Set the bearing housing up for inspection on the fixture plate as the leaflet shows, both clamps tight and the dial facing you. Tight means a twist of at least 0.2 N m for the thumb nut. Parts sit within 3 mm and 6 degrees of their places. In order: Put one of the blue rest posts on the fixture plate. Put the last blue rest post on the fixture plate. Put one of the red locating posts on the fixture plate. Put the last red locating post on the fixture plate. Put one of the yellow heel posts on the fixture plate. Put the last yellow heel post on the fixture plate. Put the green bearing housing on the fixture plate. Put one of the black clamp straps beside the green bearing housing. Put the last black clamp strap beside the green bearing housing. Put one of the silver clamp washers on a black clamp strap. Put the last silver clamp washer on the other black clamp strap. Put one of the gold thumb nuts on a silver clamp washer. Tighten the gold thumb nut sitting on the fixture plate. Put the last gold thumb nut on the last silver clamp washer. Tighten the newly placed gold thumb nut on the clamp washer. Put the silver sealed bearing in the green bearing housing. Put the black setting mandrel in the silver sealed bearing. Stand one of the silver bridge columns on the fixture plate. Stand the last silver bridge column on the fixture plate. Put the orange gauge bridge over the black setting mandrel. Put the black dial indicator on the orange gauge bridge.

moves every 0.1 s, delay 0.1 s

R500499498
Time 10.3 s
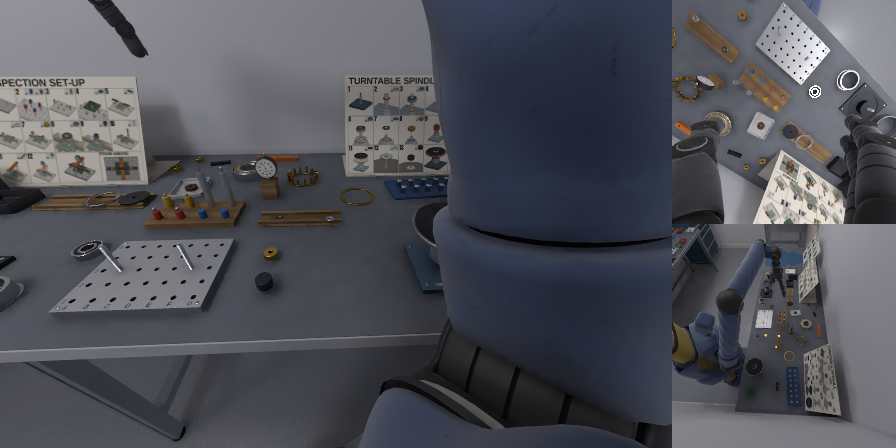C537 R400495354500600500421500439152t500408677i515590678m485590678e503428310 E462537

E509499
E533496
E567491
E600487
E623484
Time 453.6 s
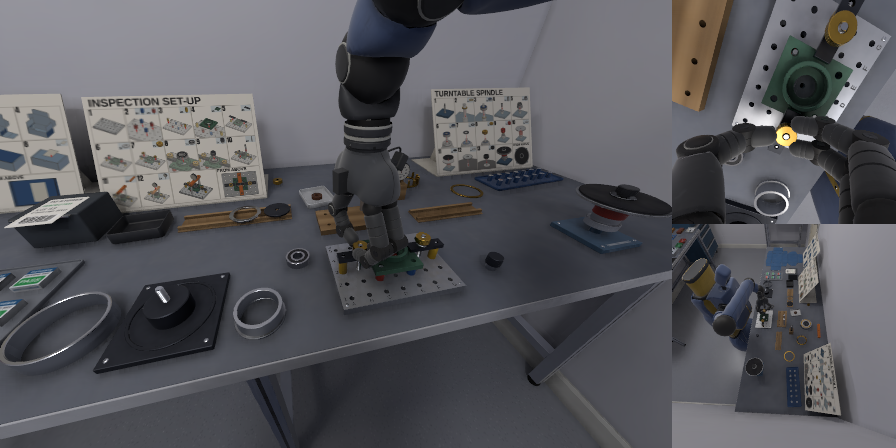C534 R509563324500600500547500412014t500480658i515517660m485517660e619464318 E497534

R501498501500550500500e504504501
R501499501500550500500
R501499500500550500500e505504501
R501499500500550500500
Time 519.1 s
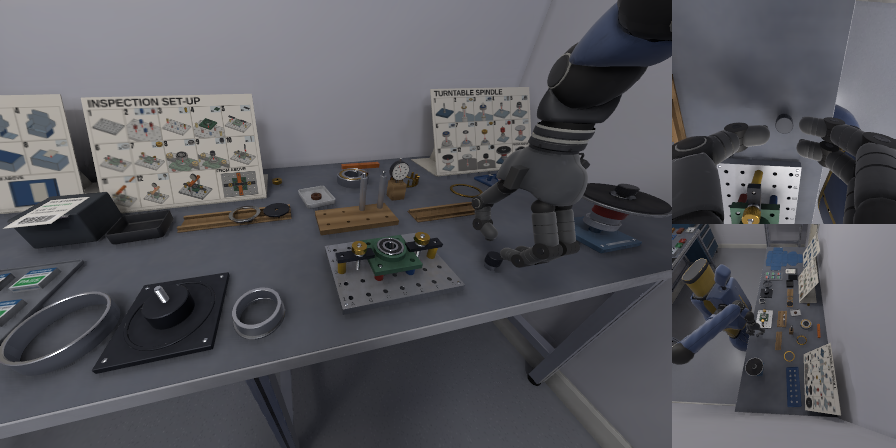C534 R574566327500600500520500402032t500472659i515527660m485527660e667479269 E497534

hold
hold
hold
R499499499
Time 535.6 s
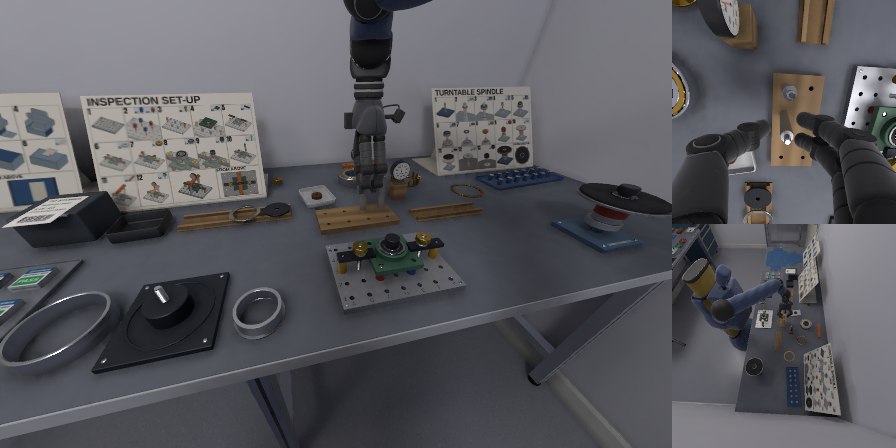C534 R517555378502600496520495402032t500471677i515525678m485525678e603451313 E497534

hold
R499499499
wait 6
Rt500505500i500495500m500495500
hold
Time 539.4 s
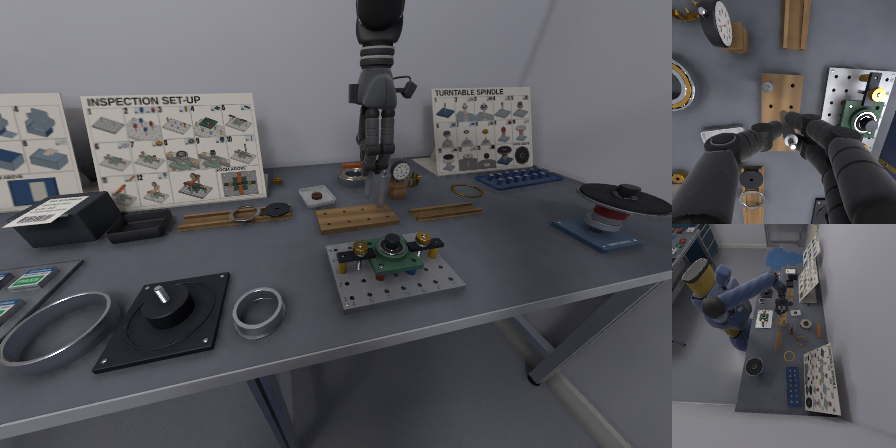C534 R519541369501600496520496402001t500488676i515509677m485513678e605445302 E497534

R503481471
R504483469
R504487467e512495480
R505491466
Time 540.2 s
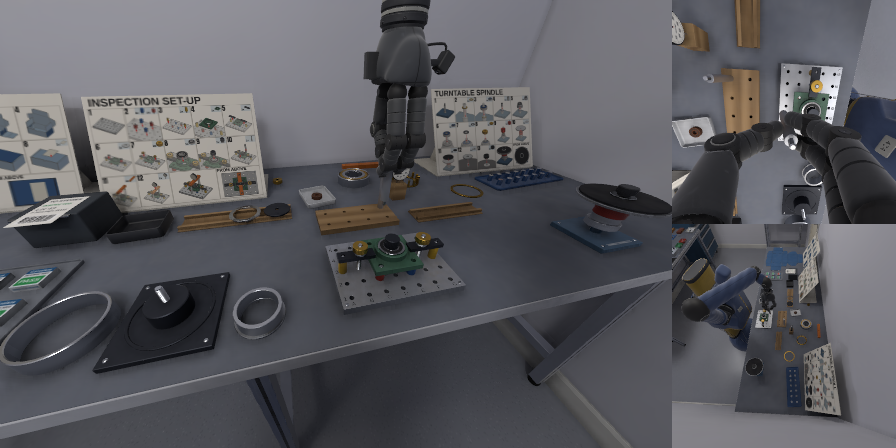C534 R522532345502600496520496402001t500488676i515509677m485513678e617442287 E497534

R504499464
R504499465
R505500466
R506501466e520506485
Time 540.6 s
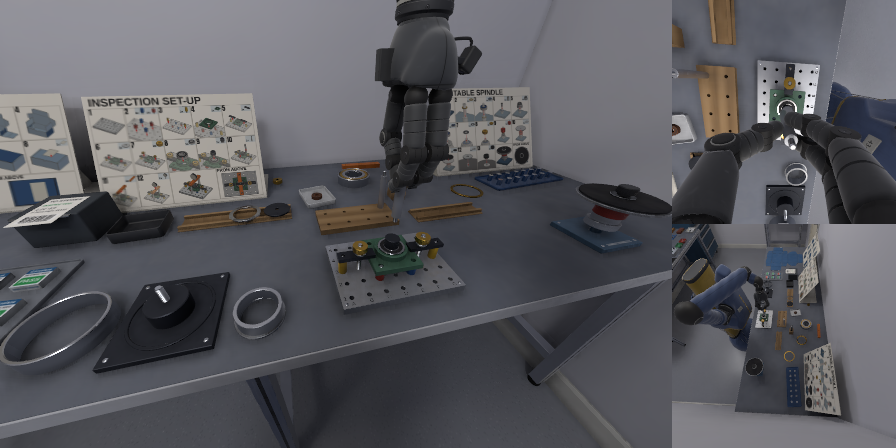C534 R525532329503600497521496402001t500488676i515509677m485513678e624443280 E497534

R505503466
R504507470
R502519482
R500528492e511513513
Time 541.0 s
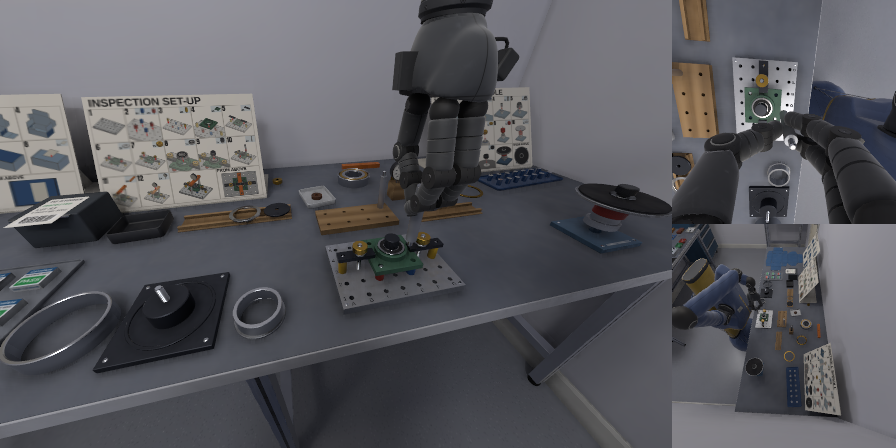C534 R527534315503600497521496402000t500488676i515509677m485513678e630445275 E497534

R499530498
R498525499e509517525
R499521499e510520529
R500517499
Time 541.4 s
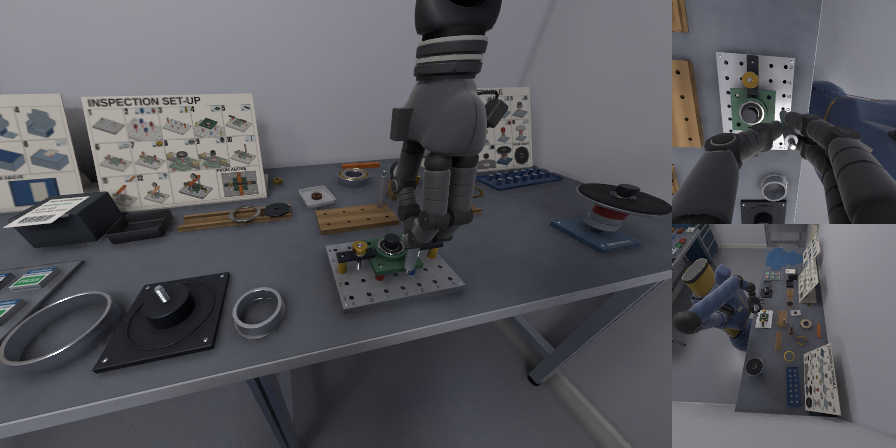C534 R527545313503600496521495402000t500488676i515509677m485513678e633450283 E497534

R500511499
R499506499
hold
hold
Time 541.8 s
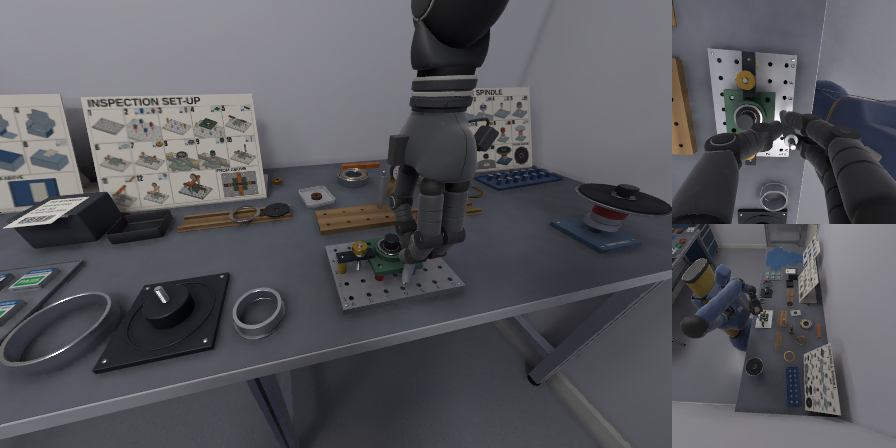C534 R527552313502600496521495402000t500488676i515509677m485513678e634454289 E497534

hold
hold
R499499499501500500500
hold
hold
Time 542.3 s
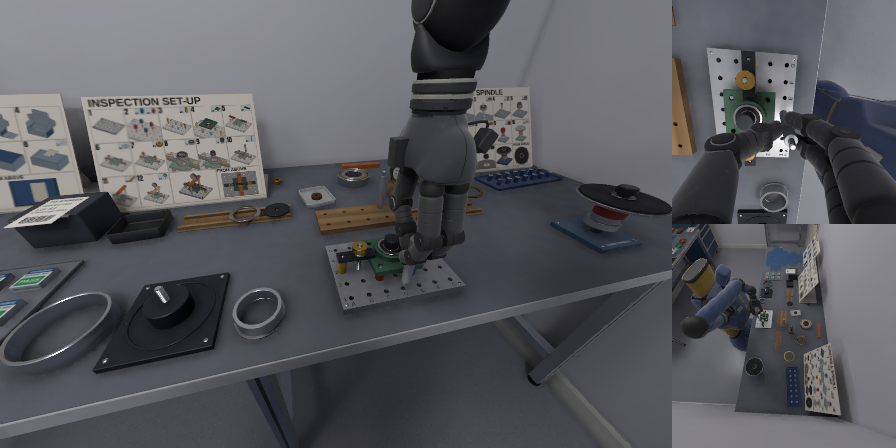C534 R527552313502600496521496402000t500488676i515509677m485513678e634454289 E497534

hold
R499499500498500501500
R499500501496500501500
R500501502495500501500
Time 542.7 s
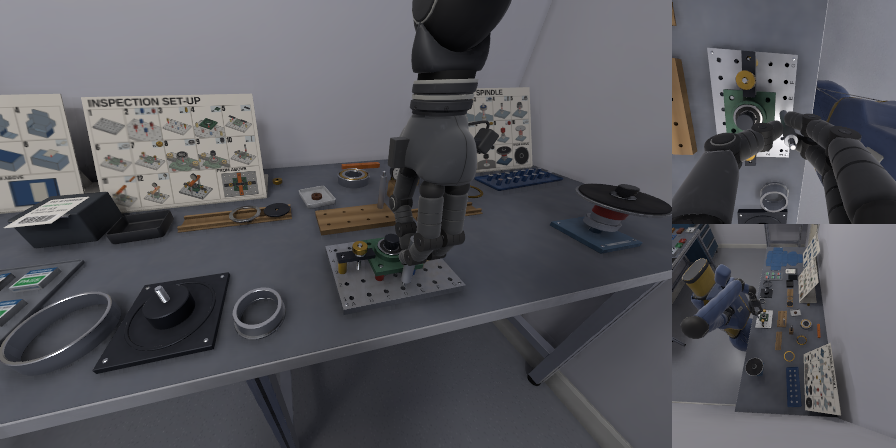C534 R527552313502600496521496402000t500488676i515509677m485513678e635455289 E497534

R499501502496500501500
hold
hold
hold
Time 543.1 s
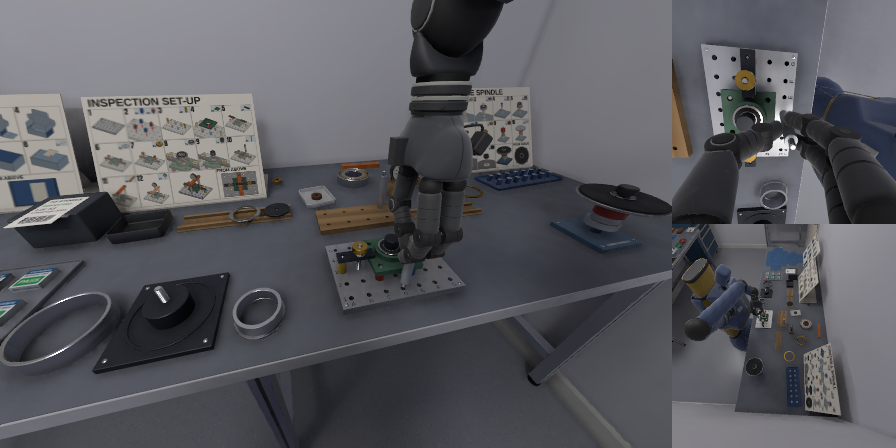C534 R527553314500599490521490403000t500488676i515509677m485513678e636457291 E497534

hold
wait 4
R499500498
R498501497
hold
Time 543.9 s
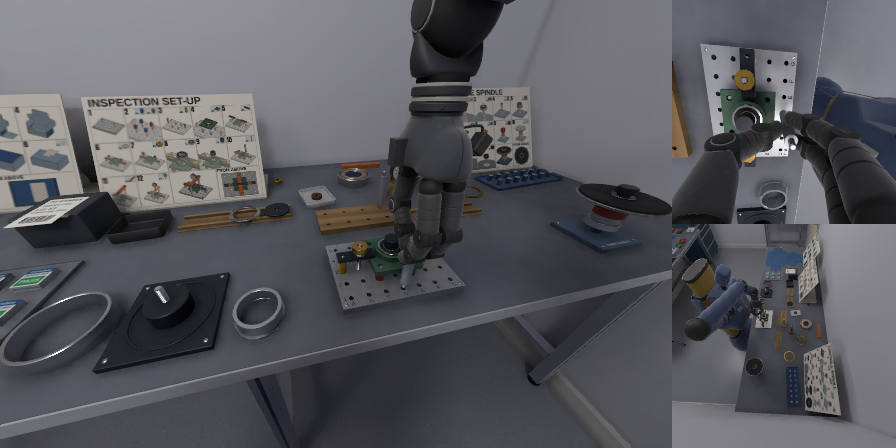C534 R527553314500599490521490403000t500488676i515509677m485513678e636457291 E497534

R499499499
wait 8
R499499499
R499500499
R499501499
hold
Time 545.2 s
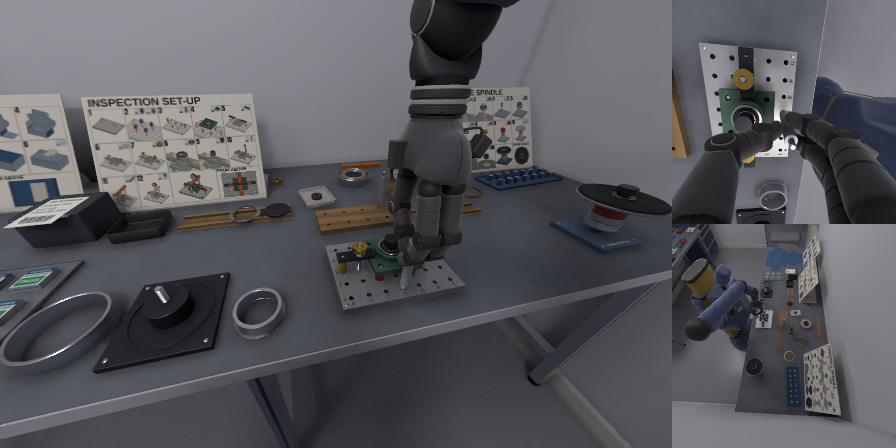C534 R527554314500599490521490403000t500488676i515509677m485513678e636457292 E497534

R499500499
R499501499
hold
R499500499
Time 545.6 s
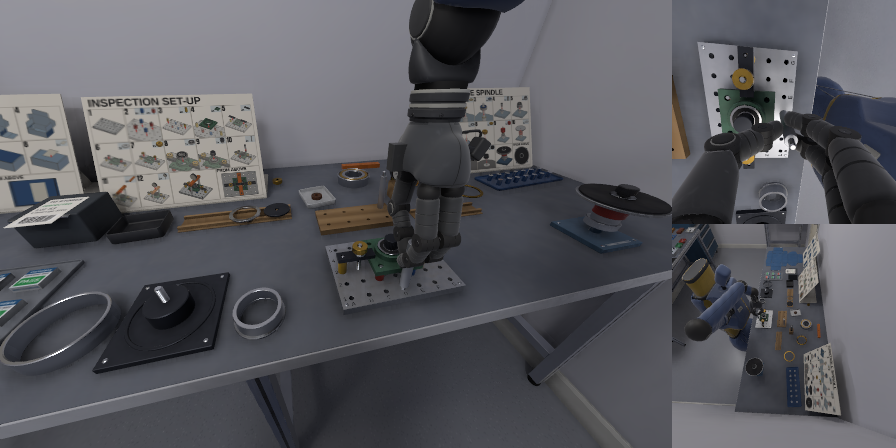C534 R527555314500599490521490403000t500488676i515509677m485513678e636457292 E497534

R499500499
R499501499
R499501499
R499501498
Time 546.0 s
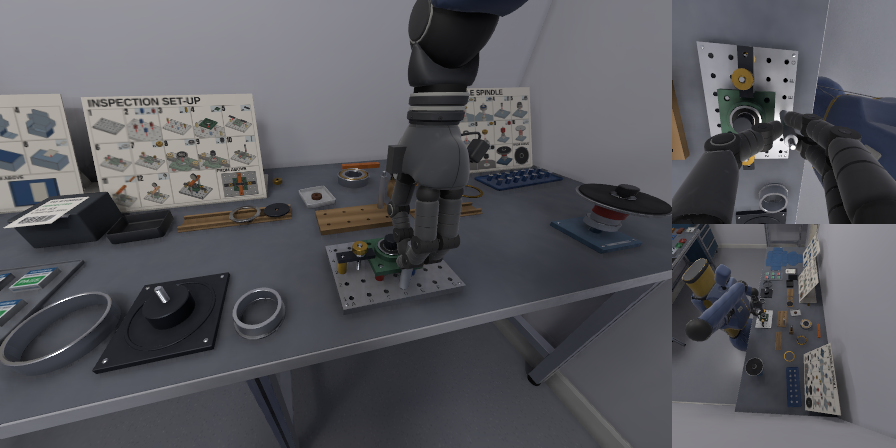C534 R527555314500599490521490403000t500488676i515509677m485513678e636458293 E497534

R499501498
R499501499
R499501499
R500501499
